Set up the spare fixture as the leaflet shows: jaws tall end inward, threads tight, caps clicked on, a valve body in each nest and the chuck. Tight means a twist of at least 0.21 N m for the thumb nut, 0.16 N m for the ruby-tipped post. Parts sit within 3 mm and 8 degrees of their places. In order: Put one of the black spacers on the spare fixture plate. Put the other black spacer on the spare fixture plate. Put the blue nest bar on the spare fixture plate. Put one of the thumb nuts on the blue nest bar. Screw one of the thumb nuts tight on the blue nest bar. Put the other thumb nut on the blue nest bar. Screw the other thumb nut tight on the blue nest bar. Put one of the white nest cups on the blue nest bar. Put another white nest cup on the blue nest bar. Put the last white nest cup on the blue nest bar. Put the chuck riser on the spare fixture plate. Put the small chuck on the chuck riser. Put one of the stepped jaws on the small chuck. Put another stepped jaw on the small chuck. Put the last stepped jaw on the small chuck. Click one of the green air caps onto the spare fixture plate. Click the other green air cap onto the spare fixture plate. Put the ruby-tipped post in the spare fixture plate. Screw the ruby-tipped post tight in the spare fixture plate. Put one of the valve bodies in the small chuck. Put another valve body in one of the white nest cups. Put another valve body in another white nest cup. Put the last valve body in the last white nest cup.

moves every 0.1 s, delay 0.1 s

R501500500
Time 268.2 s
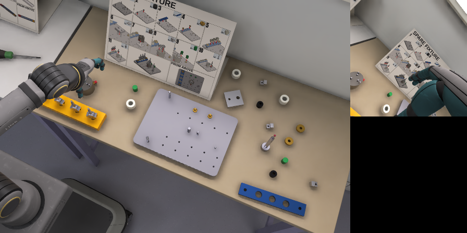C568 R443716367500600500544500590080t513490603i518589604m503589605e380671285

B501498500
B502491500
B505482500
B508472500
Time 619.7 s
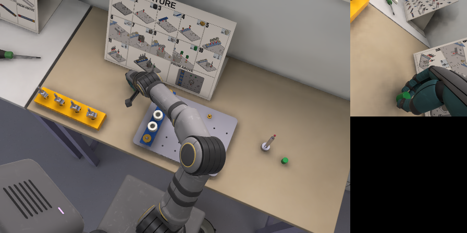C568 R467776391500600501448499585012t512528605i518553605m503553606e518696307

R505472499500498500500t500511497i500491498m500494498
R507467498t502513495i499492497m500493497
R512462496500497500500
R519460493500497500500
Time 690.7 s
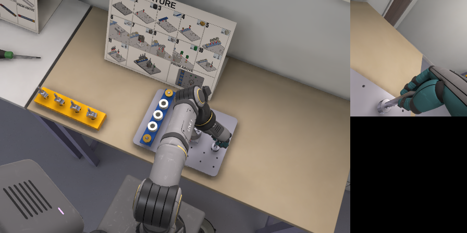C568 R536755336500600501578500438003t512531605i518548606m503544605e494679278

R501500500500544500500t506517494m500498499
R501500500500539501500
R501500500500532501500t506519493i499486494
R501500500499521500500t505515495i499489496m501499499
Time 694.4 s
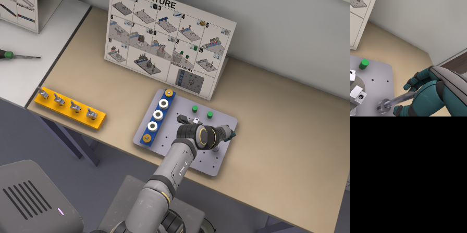C568 R535754336500600500588500548032t513517604i517562606m503562605e481682255

R502499500500441500500
R502500500500441499500e560512472
R502500500500441499500
R501502500500441500500
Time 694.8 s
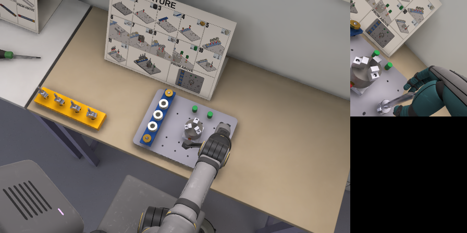C568 R535754336500600500540500592032t513517604i517562606m503562605e494684244

R501502500500441500500
R501502501500441500500e569524504
R501501501500441500500
R501501501500441500500
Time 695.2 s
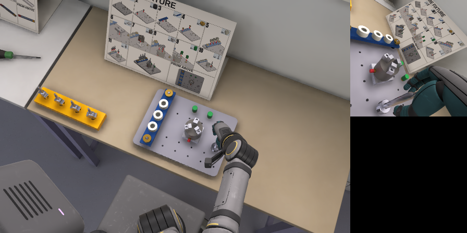C568 R535754336500600500475500597032t513517604i517562606m503562605e516691241

R501501501499441500500
R501501501500442500500
R500501501500442500500
R500500500500442500500
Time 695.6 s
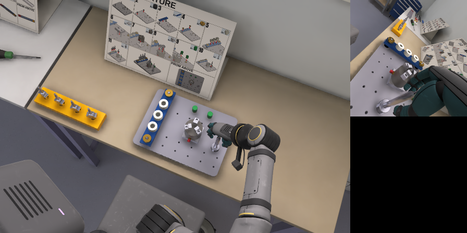C568 R536754336500600500421500561032t513517604i517562606m503562605e535699249

R500500500499446499500
R500500500499456499500
R500500501499469499500
R500500501500483500500
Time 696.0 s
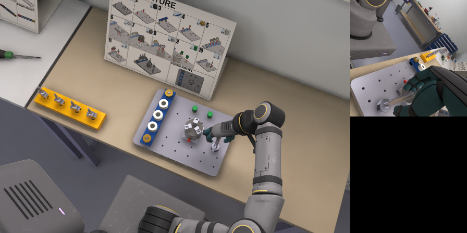C568 R536754336500600500400500505032t513517604i517562606m503562605e545706262

hold
hold
R500499500
hold
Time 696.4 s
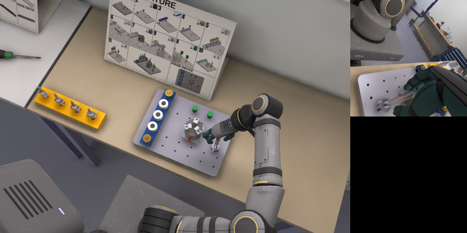C568 R536754336500600500401500490032t513517604i517562606m503562605e547707266

hold
hold
R500500500
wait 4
Rt500505500i500495499m500497500
Rt500506500i500494499m500496500
Ri500494500m500496500
Rt500505500m500496500
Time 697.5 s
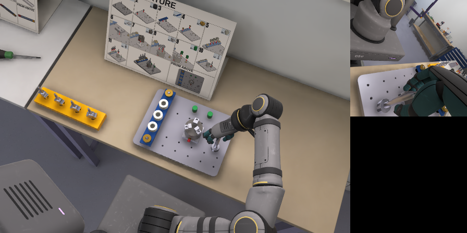C568 R536754336500600500401500490026t513520604i517558605m504559605e547707265

Rt500504500i500496500m500496500
Rt500504500i500495500m500496500
Rt500504500i500495500m500496500
Rt500504500i500495500m500496500
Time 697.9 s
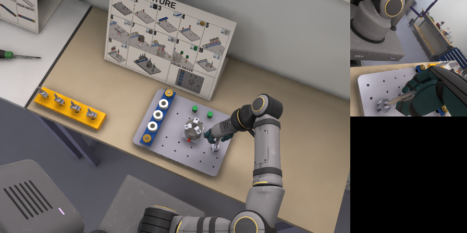C568 R536754336500600500401500490015t513526604i517552605m504554605e547707265

Rt500504500i500495500m500496500
Rt500504500i500495500m500496500
R500500500500502500500t500499500i501500500m500496500
R500501500500508500500i500500499m500495500
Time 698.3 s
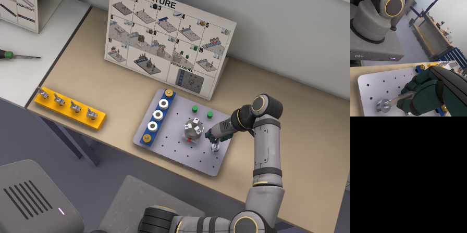C568 R536754336500600500401500490008t513528605i517549606m504549605e546707265

R501501500500517500500m500495500
R501501500500528500500m500495500
R501500500500537500500t500503499i500498499m500500499
R500500500500542500500t500510497i500494498m500499498
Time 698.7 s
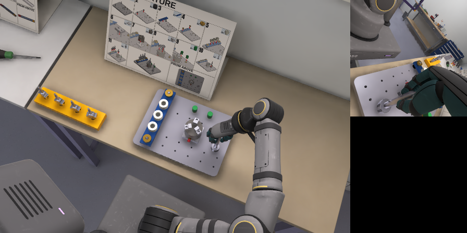C568 R536755336500600500400500505008t513527605i518550605m503545606e545706262

R501500500500545500500t501515495i500490497m500497498
R500500501500545500500t502516495i499489497m500495498
R500499501500545501500t502511496i499492497m500496498
R500499501500545501500t503509497i499493497m500498499
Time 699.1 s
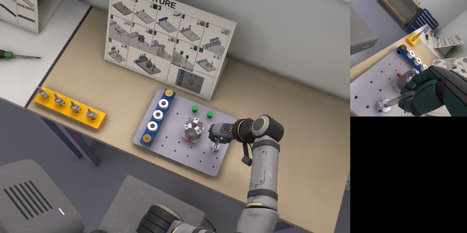C568 R536755336500600500414500551003t511530604i518548605m503545605e537700251

R501500501500545500500t504510497
R501500500500545500500
R500500501500544500500
R500499501501544500500
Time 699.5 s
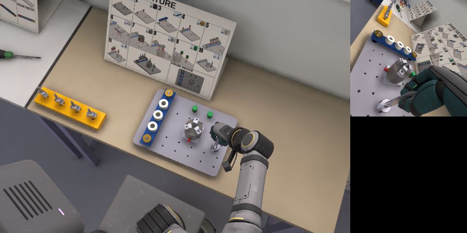C568 R536755336500600500449500586003t511530604i518548605m503544604e524694243

R500500501500544500500
R501500501500545500500
R501500501500545500500
R501500501501545500500
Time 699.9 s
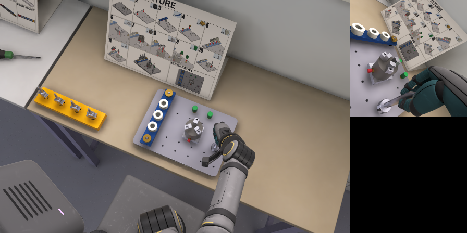C568 R536755336500600500497500600003t511530604i518548605m503544604e508687242

R501500501501544500500t505511497
R500500501500544500500
R500499501500545501500t505511496e458494521
R500499501500545501500m501499500
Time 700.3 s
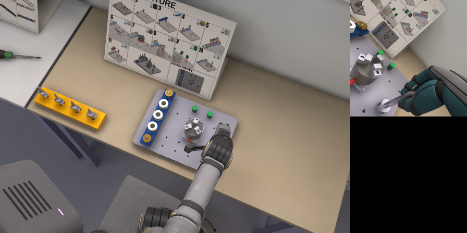C568 R536755336500600500550500586003t512530604i518548605m503544604e487683248

R501499501500545500500t505512496i499492497
R501499501500545500500t505513496i499491497m501498499
R501500501500545500500t505513495m500497498
R501500501501545500500t504510497i499492497m500498499
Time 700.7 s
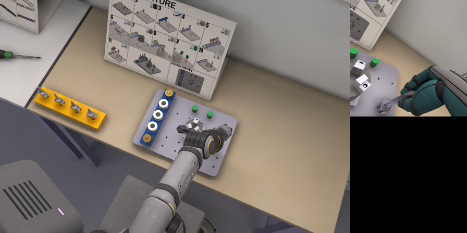C568 R536755336500600500582500557003t513530604i518548605m504545605e480682254

R501500501500545500500t504512496i499491497
R501499501500545499500t504514495i499490496m500498499
R501500501500545500500t505515494m500497498
R501500501500545500500
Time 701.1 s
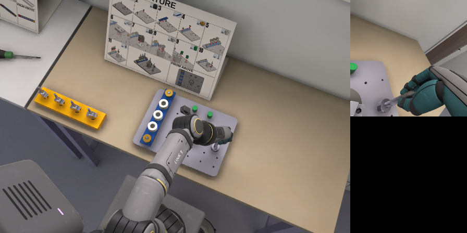C568 R536755336500600500600500510003t513530604i518548605m504544605e480680263

R501500501500545500500t505516494i498489495m500496499
R501499501500545500500
R501499500500545500500
R501500500500545500500
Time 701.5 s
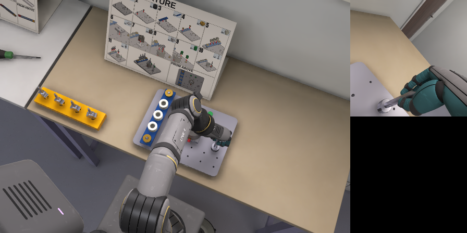C568 R536755336500600500589500455003t513530604i517548605m503543605e492679276

R501500500500545500500
R501500500500545500500
R501500500499543500500
R501500500499537501500
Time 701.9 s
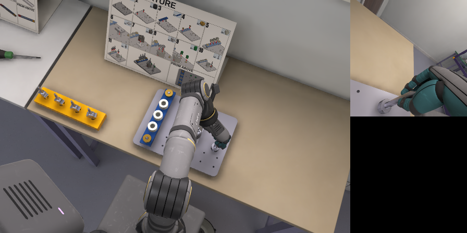C568 R536755336501600501557500418002t513530604i517548605m503543605e502681285

R501500500499529501500
hold
R500499500500508500500t504514495i500489496m501499499
Rt503511497i500491497m501500500
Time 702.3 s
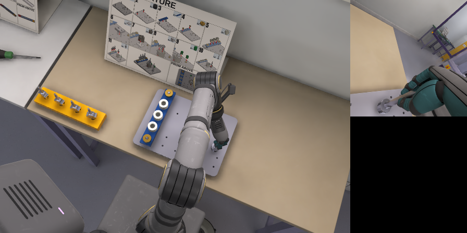C568 R536755336500600500530500405002t513530604i517548605m503543605e506683289

hold
hold
R501500500i499490496
hold
hold
R502500499
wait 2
Ri499491497m500498499
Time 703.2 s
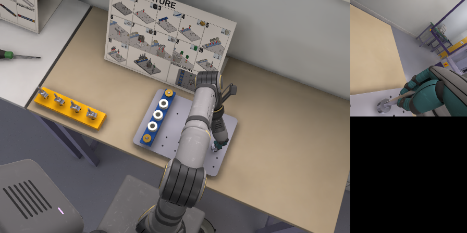C568 R536755336500600500528500404004t513529605i518548605m504544605e506683289

Rt501505499i499496499m500499500
Rt500499500i500501500m500501500
Ri500501500
Rt500499500i500502500m500503500
Rt500499500i500502500m500503500
Rt500497500i500504500m500505500
Rt500491499i500509500m500514500
Rt500488499i500511500m500515500
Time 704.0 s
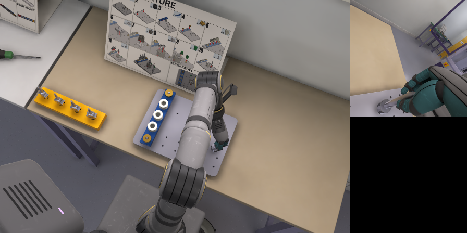C568 R536755336500600500528500404010t513527605i518551605m504548605e506683289

Rt500492500m500511500
Rm500504500
Ri499501500
hold
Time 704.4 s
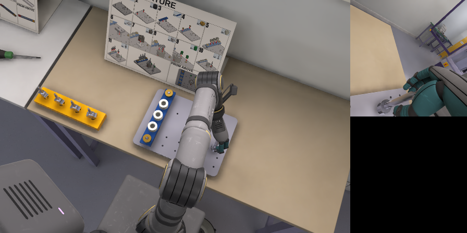C568 R536755336500600500528500404032t513516605i518562605m504562605e506683289

R501500500500495500500
R501499500500488500500
R501499500500474500500
R500499500500459500500
R500500500500448500500
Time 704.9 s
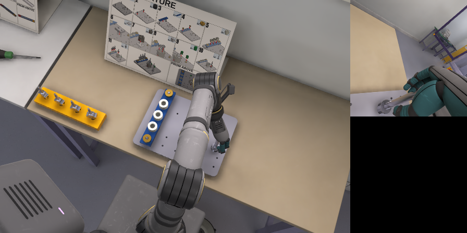C568 R536755336500600500538500408032t513516605i517561605m504562605e505682287

R500500500500443500500
R501499500500442500500
R501499500500442500500
R501499500500442500500
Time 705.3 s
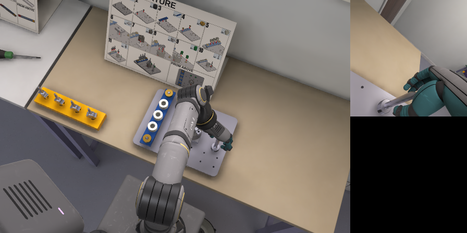C568 R536755336500600500584500445032t513516605i517561605m504562605e493679277

R500499500500441500500
R500499500500441500500
R500499500501441500500
R501499500501442500500
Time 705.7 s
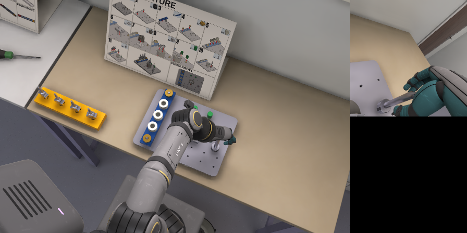C568 R536755336499600500600501508032t513516605i517561605m504562605e481680264

R502499500501442499500
R502499501501441499500
R502499501501441499500
R502500500500441500500
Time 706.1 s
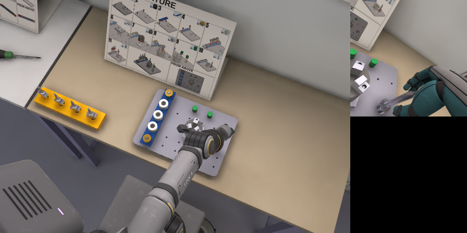C568 R536755336500600500574500567032t513516605i517561605m504562605e482682252

R502500500500441500500
R501501500500441500500e566514482
R501502500500441500500
R501502500500441500500
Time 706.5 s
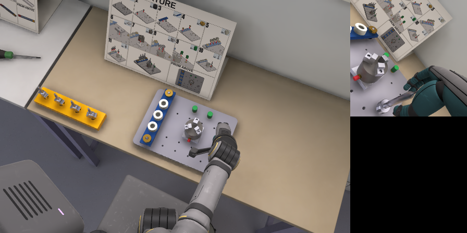C568 R536754336500600500510500600032t513516605i517561605m504562605e505687242

R501502500500441500500
R501501501500441500500e562522515
R501501501500441500500
R501501501500441499500
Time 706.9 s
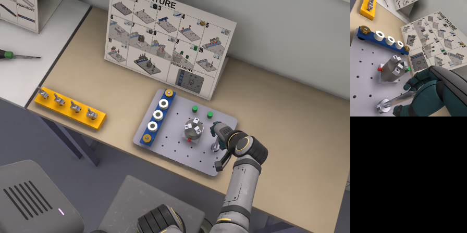C568 R536754336500600500454500589032t513517605i517561605m504562605e520691244

R500501501500442499500
R500500501500442500500
R500500501499442500500
R501500501499449500500
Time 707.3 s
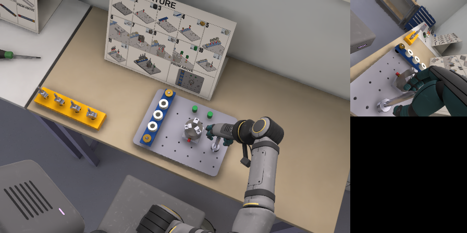C568 R536755336500600501409500542032t513517605i517561605m504562605e537699254

R500500501499460500500
R500500500500475500500
hold
hold
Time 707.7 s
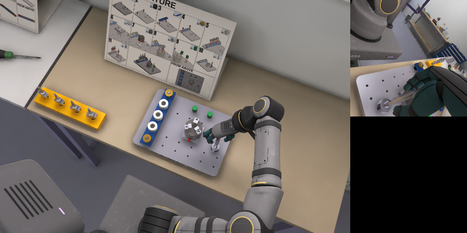C568 R536755336499600500400499491032t513517605i517561605m504562605e545705266

hold
hold
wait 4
Rt500505500i500496500m500496500
Rt500507500i500495500m500495500
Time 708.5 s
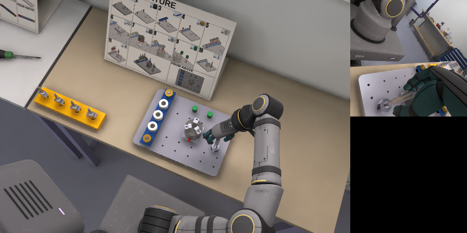C568 R536755336500600500401500489032t513517605i517561605m504562605e545705266

Ri500495500m500495500
Rt500506500i500495500m500495500
Rt500505500i500495500m500495500
Rt500505500i500494500m500495500
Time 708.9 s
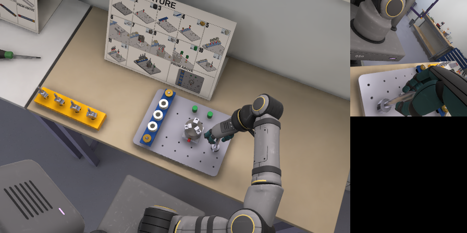C568 R536755336500600500401500489018t513524605i517555605m504555605e545705266

Rt500506500i500494500m500495500
Rt500506500i500494500m500495500
Rt500506500i500497500m500495500
Rt500501499i500499499m500495500
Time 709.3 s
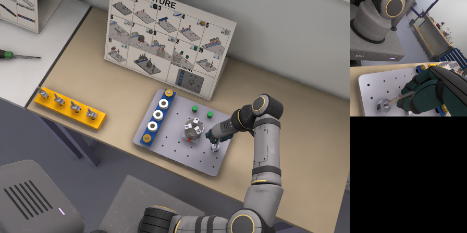C568 R536755336500600500401500489007t513529605i517550606m504549605e545705266

R500500501500502499500m500495500
R500500501500509500500t500508498i500494498m500499499
R500500500500518500500t501514496i500490497m500498498
R500500500500529500500t501516495i499489497
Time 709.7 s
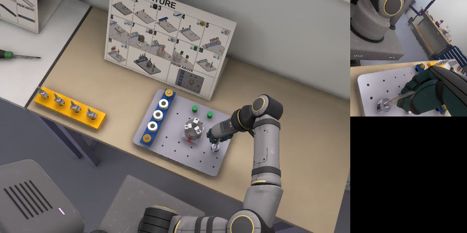C568 R536755336500600500400500497004t513531605i518549606m504547605e544704264

R499500500500537500500m500497498
R499500500500542500500
R500500501500544500500t503515495
R500500501500544500500
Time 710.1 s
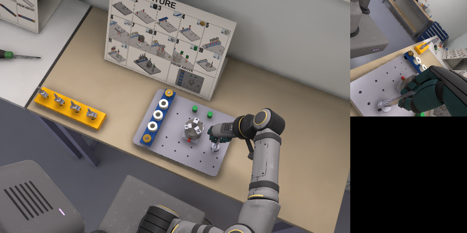C568 R536755336500600500406500534004t511531605i518548606m503546605e540701257

R500500502500545500500t504516495
R500500501500545501500i500490496
R500500501500545501500t504517494
R501500501500544500500t505518493i499489495m500496498
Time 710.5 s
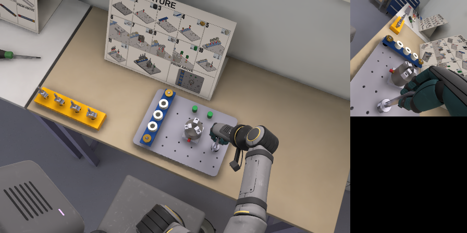C568 R536755336500600500439500579003t511531605i519548606m503546605e526693246

R501500501500544500500t505518493i498489496
R500500501501544500500t506519493
R501500501501545500500i498488496
R501500502500545500500i499487495
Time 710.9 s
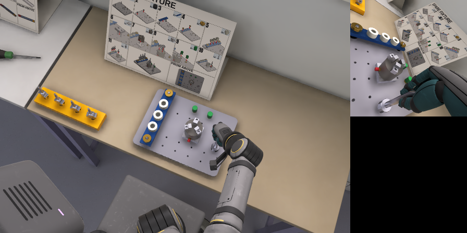C568 R535755336500600500484500599003t511532605i518548606m503546604e510688242

R501500502500545500500
R501500502500544500500m501497499
R501500501500544500500
R501500501500544500500
